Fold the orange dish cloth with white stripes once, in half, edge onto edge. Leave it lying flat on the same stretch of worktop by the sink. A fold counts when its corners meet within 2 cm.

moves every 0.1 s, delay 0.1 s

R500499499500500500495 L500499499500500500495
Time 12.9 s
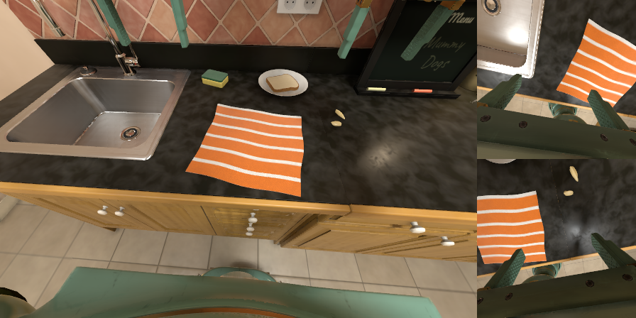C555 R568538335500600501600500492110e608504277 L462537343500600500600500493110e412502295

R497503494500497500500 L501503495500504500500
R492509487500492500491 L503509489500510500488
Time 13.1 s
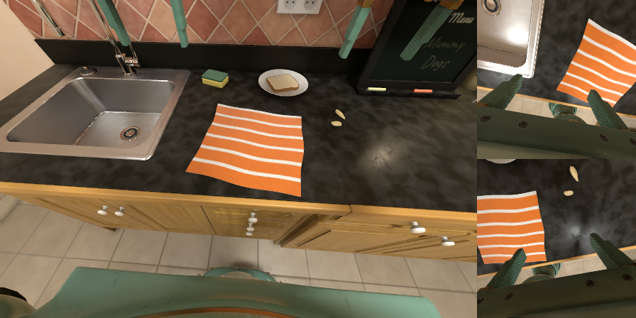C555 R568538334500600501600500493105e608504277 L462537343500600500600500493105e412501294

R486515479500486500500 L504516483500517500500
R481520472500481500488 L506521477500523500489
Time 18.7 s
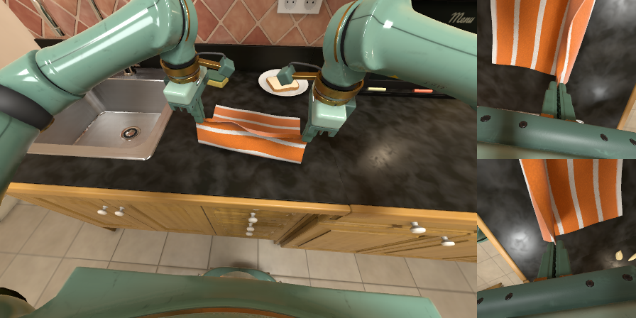C555 R544576318503599513523487596002e610535287 L478576335503599513477513404002e412544304

hold
L500500499501500500500
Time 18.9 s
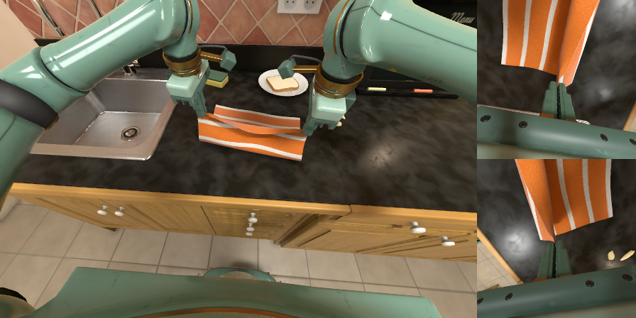C555 R545575322503599514523485596002e609535287 L478575338504599514477515404002e413544305

hold
hold
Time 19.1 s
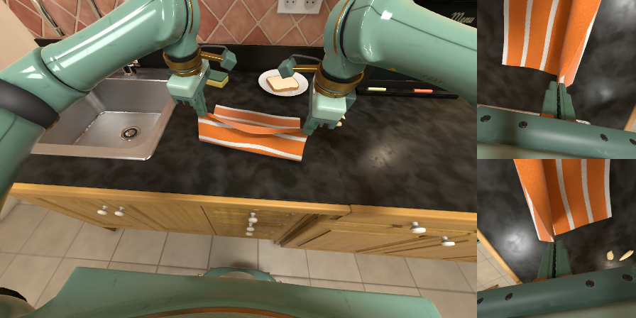C555 R545575322503599515523485596002e609535287 L479575338504599515477515404002e413544305

hold
hold
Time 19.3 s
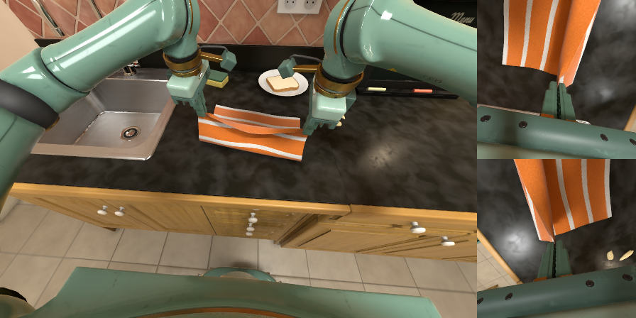C555 R545575322504599515523485596002e609535287 L479576338504599515477515404002e413544305

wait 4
R502503510502500499500 L502502510502500500500
R504506522504500499500 L504505522503500499500e512514503
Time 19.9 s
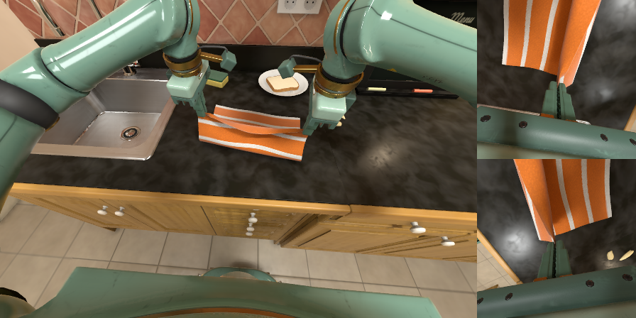C555 R545575322503599515523485596002e609535287 L478576338504599515477515404002e413544305

R506510534505500499500e493519505 L507509534504500499500
R507513542505500499500 L508513542506500499500
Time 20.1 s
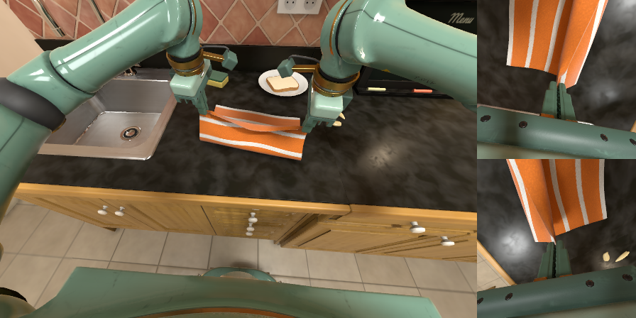C555 R546576326504598517523483596002e609537288 L479577343504599517477517404002e416547306

R507518544506500499500 L509518545506500499500
R507522543506500499500 L508522543506500498500
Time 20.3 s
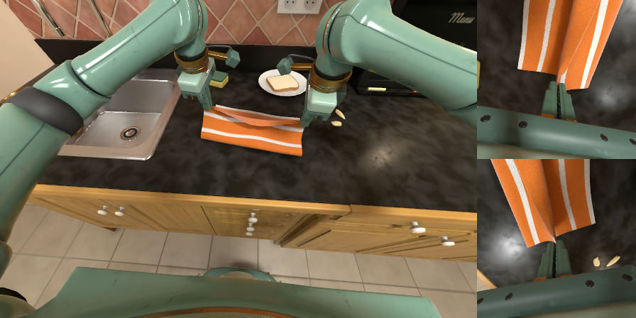C555 R548579335505598520523480595002e606542289 L481579352505598520477520405002e421551307

R507522537 L507522536505500499500
R505519529 L506519529
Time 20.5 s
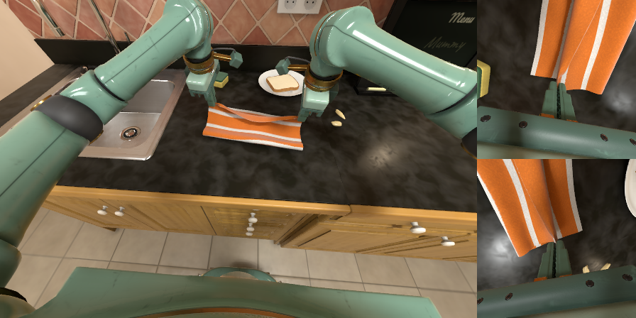C555 R549584345506597523523476594002e603547290 L483584361506597522477523405002e426556307

R503515519502500500500 L504515519
R502512510 L502512511
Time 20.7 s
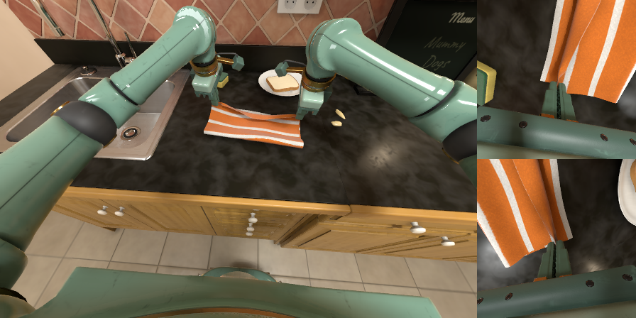C555 R550588351506597523523476594002e601551291 L484589368506597524477525406002e431558308

R500512504 L501511505
R500512501 L500512501
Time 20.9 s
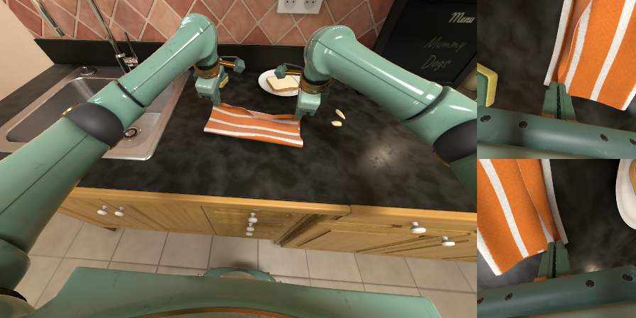C555 R551591354506597524523475594002e600553292 L484592371506597525477525406002e433559308

R500508499 L500508499
hold
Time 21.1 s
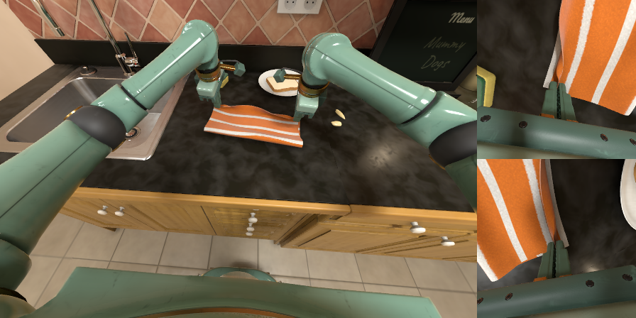C555 R551594355506597525523475594002e599555291 L485595371506597525477525406002e434561307

hold
hold
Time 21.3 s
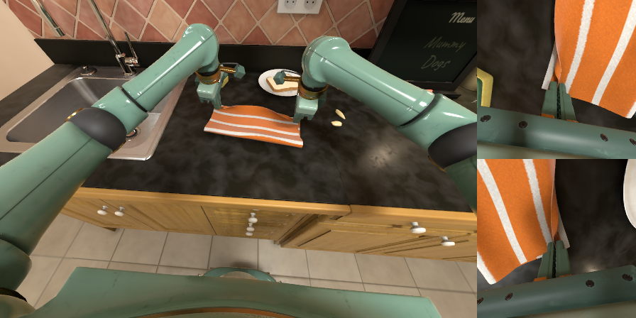C555 R551595354506597525523474594002e600555291 L485595371506597525477526406002e433561307

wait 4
L500499499
hold
hold
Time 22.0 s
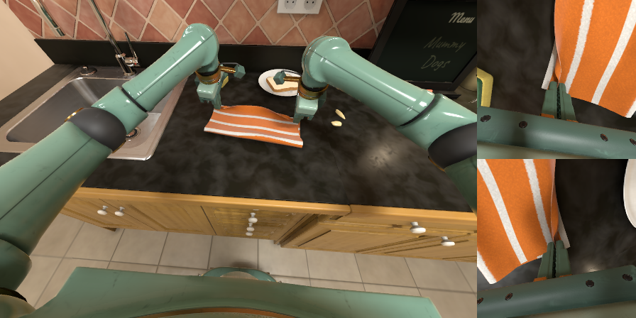C555 R551595354506597525523474594002e600555291 L485595371506597525477526406002e433561307

R500499500500500500516 L500499500500500500516
R500498501500500500520 L500499502500500500520
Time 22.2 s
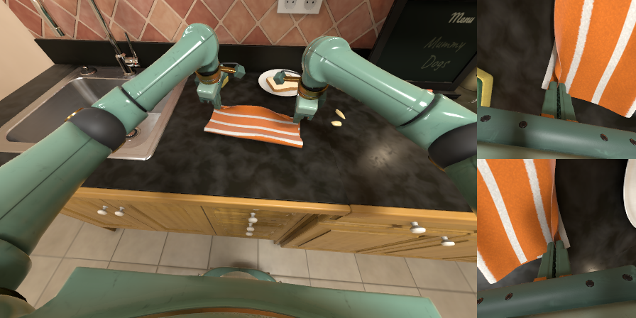C555 R551595354506597525523474594005e600555291 L485595371506597525477526406004e433561307

R501498503 L501498504
R501498506 L502497505
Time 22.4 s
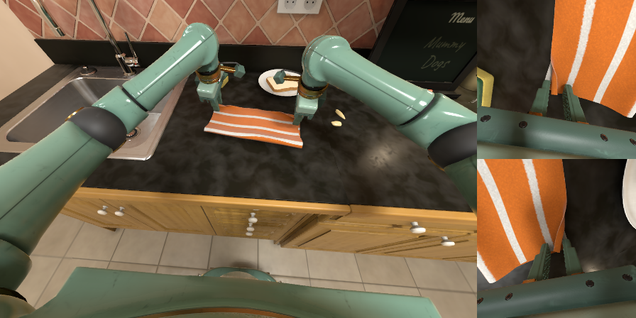C555 R551594355506597525523475594022e599555291 L485595372506597525477525406022e434561307

R502498508 L502498507
R503498509 L502498509
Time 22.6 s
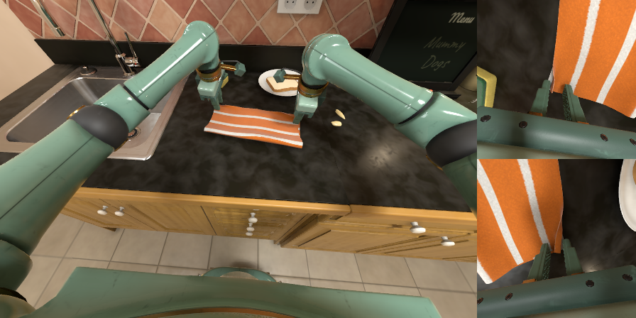C555 R551594356506597525523475594022e599555292 L485594373506597525477526406022e435560308

R503499510 L503499511
R502499511 L503498511
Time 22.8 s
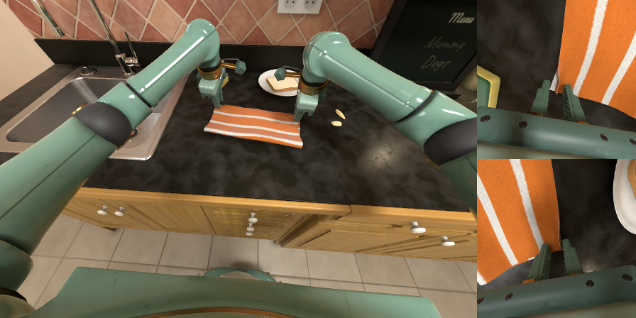C555 R552594359506597525523475594022e598554292 L485594375506597525477525406022e437559308

R502497509 L502497508
R501493506 L501494505
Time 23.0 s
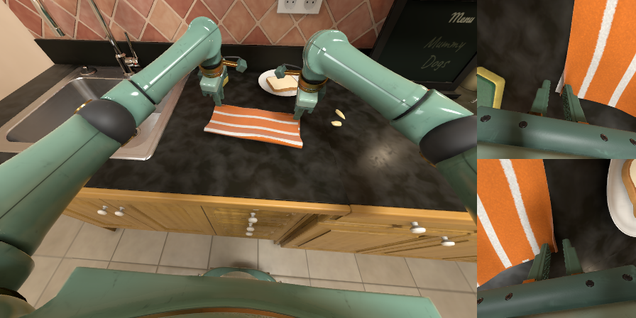C555 R552594361506597524523475594022e596554293 L486594378506597524477525406022e440558308

R500485502 L500485502
R500476498500500500515 L500476498501500500515
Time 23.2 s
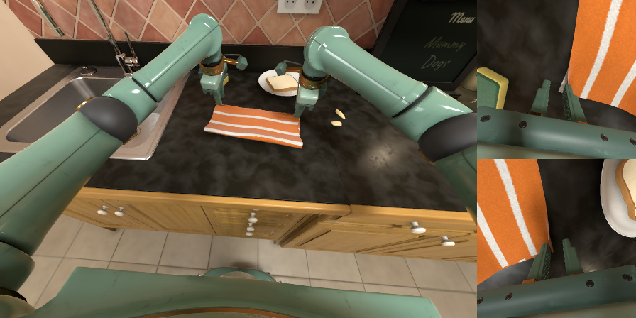C555 R553592362506597525523475594022e595554293 L486593379506597524477525406022e441556309

R500472490 L499472490500500500500
R500471482499500500523 L496471483498500500526
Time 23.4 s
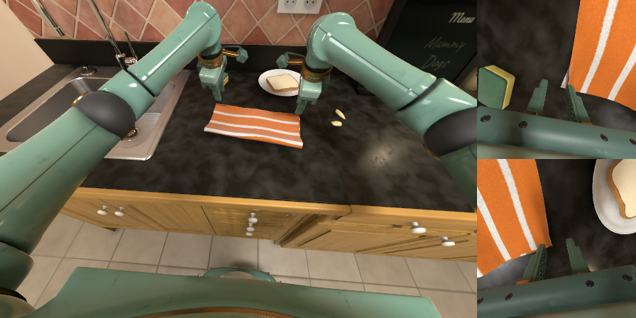C555 R553586361506597525523475594037e595551294 L486587378506597525477526406037e441554309

R502469474497500500500 L493469475497500501500
R504469467497500501519 L491469468497500501519
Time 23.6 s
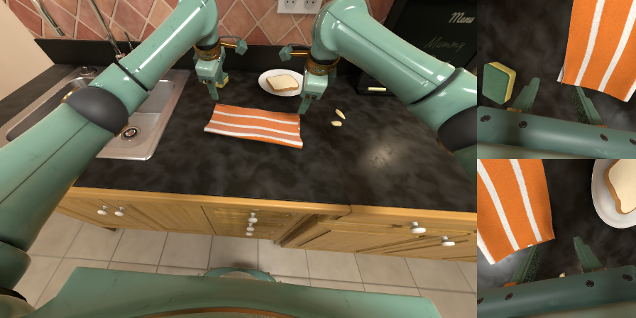C555 R553580357506597524523475594056e598547293 L485580374506597524477524406056e438552310

R507471461497500501500 L488471462497500501500
R509473456496500501515 L485474457496500501515
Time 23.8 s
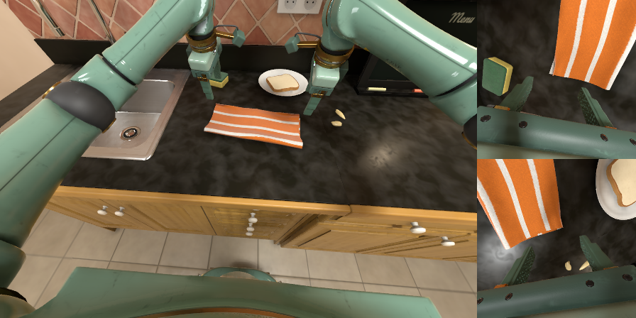C555 R554573349505597522523477595075e602542292 L483574367505597523477523405075e433549310

R509477454496500501500e524480483 L483478456496500501500
R509482457496500500500 L484483459496500501500
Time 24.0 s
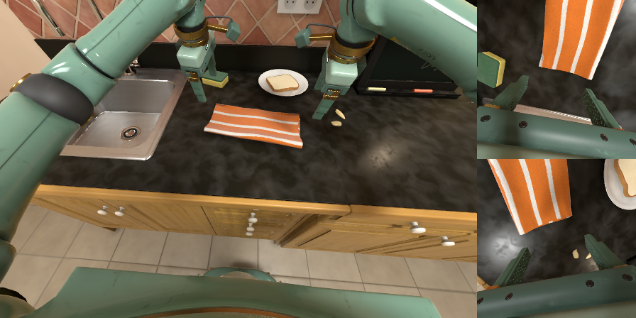C555 R556568340504598520523479595090e608537288 L480568358505598521477522405090e426546309

R506490473 L490491474
L496497490
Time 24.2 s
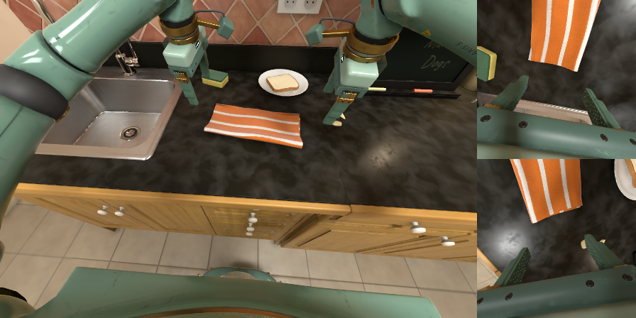C555 R558564332504598519523481595090e613533284 L477565350504598520477520405090e419541307

hold
R500500500
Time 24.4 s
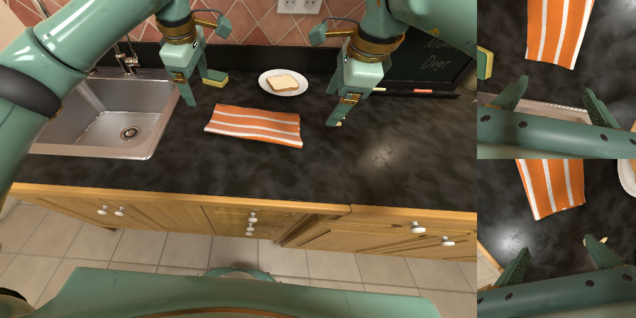C555 R558564331504598518523482596090e614532283 L477565349504598519477519405090e417540307

R499501501500500500490 L501500501499500500490
R496508512499500501500 L505508511498500500500
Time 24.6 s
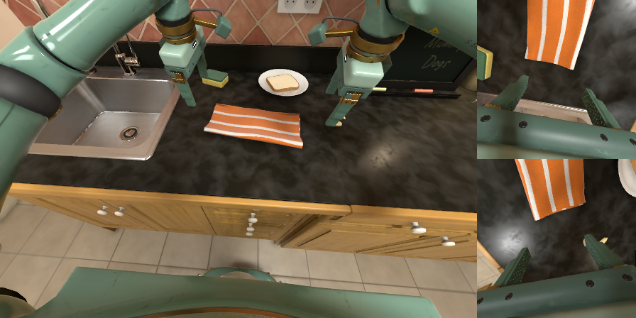C555 R558564331505598518523482596090e614532283 L476565349504598518477518404090e417540306

R493518526497500501486 L509518523497500500486
R491526536495500501500 L511525531496500501500
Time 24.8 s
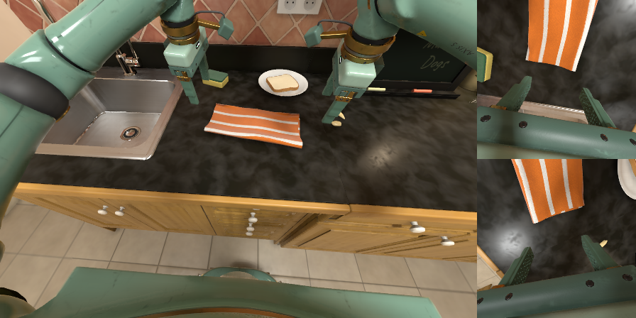C554 R557567335504599516523483596067e612533285 L478567352504599516477517404067e419541308

R490529539495500501484 L512529534496500501484
R491530536496500501500 L512530531496500501500e542518505
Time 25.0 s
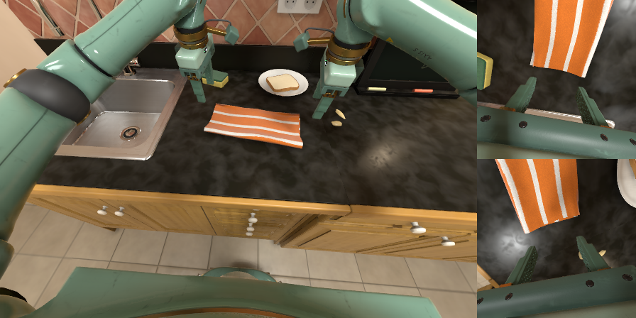C555 R555573343503599511523488597052e607537288 L480573359503599512477512404052e425544309

R492531533496500502486 L511531528495500502485
R495531528496500502500 L509530524495500502500
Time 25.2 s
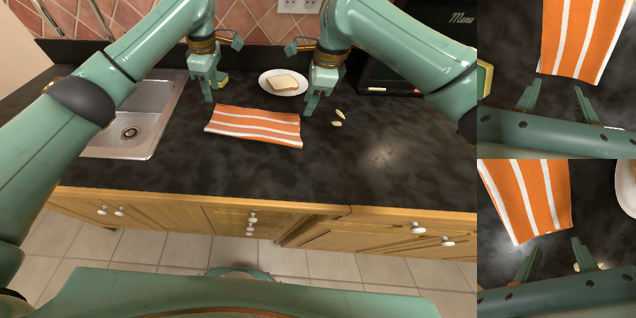C555 R553580351502600508523492597037e600542293 L483580366503600508477508403037e434548310

R497528522496500501490 L507528520496500501491
R498522515497500501500 L504523514498500501500
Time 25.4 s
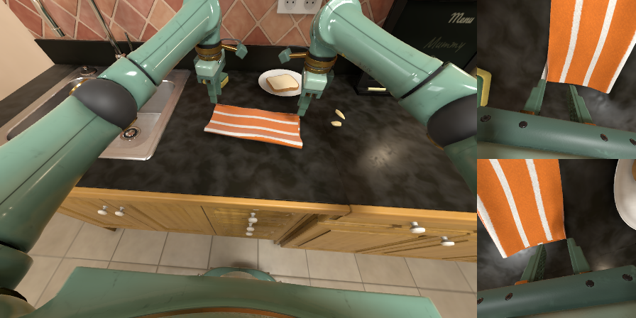C555 R552587357501600503523497597026e593546295 L484587371501600502476503403026e444549310

R499519509497500501500 L502519509499500501500
R501516504 L501515504
